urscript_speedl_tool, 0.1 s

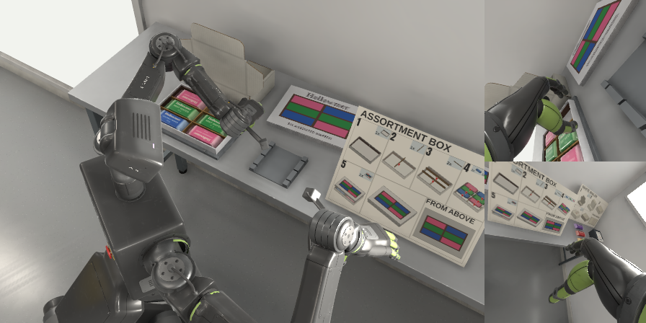R 219 1031 598, 0 100 0, 90 0 44, 96, tips 15 -12 123, 21 106 124, 4 106 125, -13 107 122, -28 104 102. L -23 1242 1201, -22 89 41, -63 19 -76, 62, tips 15 -8 124, 23 -85 125, 7 -85 125, -10 -40 66, -21 -39 59. Base. Camera 1329, -3 76 64, 100 3 0

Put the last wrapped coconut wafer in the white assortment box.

speedl(in_tool([0.004, 0.004, 0.000, 0.00, 0.00, 0.00]), a=5) # right
rq_move(0) # right
set_thumb([0.000, 0.000, 0.000]) # right
set_index([0.000, 0.000, 0.000]) # right
set_middle([0.000, 0.000, 0.000]) # right
set_ring([0.000, 0.000, 0.000]) # right
set_little([0.000, 0.000, 0.000]) # right
speedl(in_tool([0.000, -0.004, 0.004, 0.00, 0.00, 0.00]), a=5) # left
rq_move(91) # left
set_thumb([0.000, 0.000, 0.000]) # left
set_index([0.000, 0.000, 0.000]) # left
set_middle([0.000, 0.000, 0.000]) # left
set_ring([0.000, 0.000, 0.000]) # left
set_little([0.000, 0.000, 0.000]) # left
set_base([0.121, -0.219, 0.01])
